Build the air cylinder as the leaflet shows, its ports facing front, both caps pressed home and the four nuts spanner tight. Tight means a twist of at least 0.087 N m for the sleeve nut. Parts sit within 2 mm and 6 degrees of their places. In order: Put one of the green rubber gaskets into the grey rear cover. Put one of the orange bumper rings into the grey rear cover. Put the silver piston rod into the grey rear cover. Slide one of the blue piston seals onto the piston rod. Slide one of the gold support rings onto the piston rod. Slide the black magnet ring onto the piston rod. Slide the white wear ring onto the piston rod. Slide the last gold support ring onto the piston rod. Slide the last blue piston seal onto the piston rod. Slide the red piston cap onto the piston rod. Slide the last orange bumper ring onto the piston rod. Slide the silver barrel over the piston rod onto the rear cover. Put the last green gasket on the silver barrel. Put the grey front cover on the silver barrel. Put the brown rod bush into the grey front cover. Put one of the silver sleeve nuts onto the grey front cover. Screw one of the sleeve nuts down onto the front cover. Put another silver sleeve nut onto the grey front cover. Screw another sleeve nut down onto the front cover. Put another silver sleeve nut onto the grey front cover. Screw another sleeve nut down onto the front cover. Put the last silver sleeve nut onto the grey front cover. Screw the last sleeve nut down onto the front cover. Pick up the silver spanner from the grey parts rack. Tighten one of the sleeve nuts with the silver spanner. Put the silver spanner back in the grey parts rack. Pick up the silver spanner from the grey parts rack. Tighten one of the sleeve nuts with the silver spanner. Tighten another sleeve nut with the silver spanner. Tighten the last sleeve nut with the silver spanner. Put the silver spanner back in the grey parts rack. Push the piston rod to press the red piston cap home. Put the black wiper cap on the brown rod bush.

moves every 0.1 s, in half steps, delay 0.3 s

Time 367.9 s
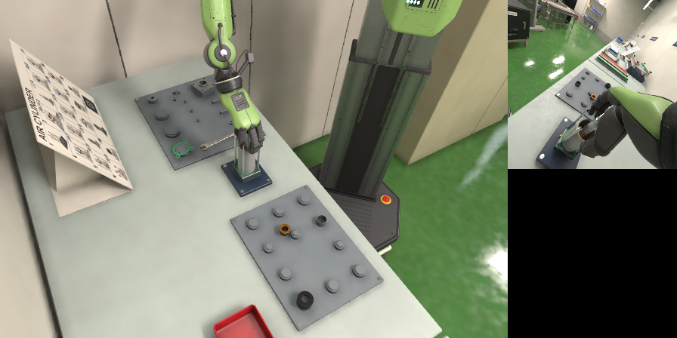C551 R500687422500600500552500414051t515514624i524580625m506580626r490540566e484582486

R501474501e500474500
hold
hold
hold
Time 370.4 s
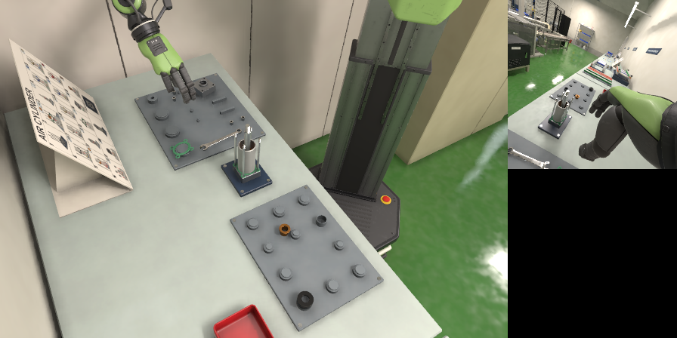C551 R457660439522597497550486415062t515508624i524585625m507586625r490540566e481582497

hold
R500500500
hold
hold
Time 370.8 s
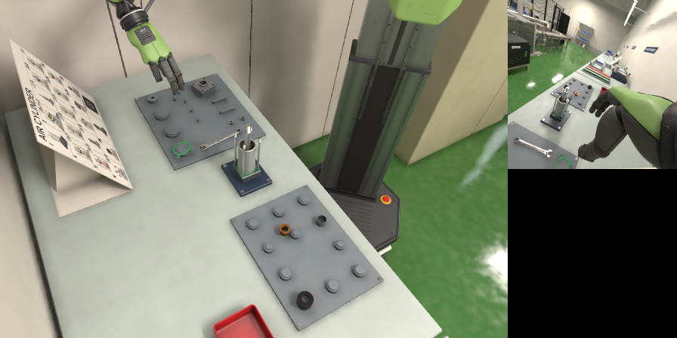C551 R453658443521598498550487414064t515507624i524586625m507586625r490540566e481583497

hold
R501502499
R500510500e500510500
R500520500e500522500
R500532500e500534500
R499540499e500540500
R500550500e500546500
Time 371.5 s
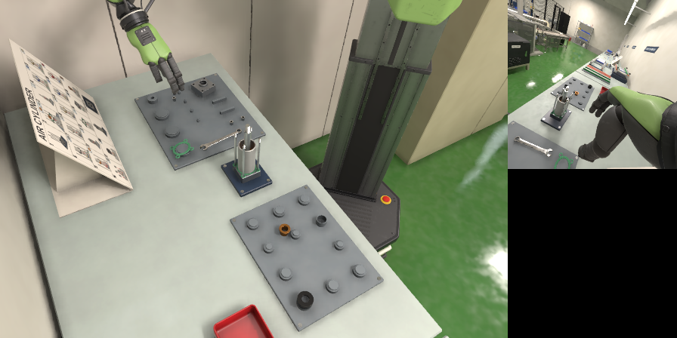C551 R453659443521598498550487414064t515507624i524586625m507586625r490540566e481585497

R500558500e500550503
R501556499e500548503
R501548499e500546500
R499546499e500546500
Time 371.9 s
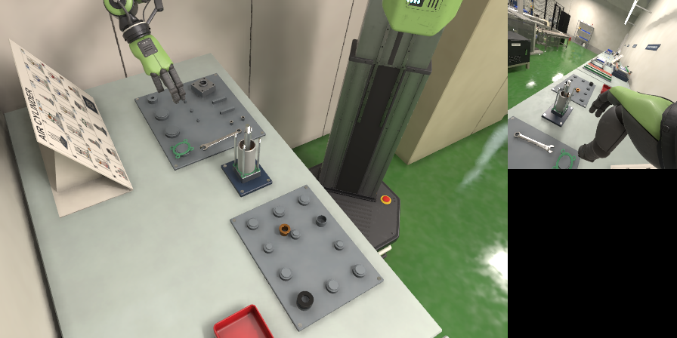C551 R453668443521598498550487414064t515507624i524586625m507586625r490540566e481594497

R499546499e500546500
R499546499e500546500
R499546499e500546500
R500548500e500546500
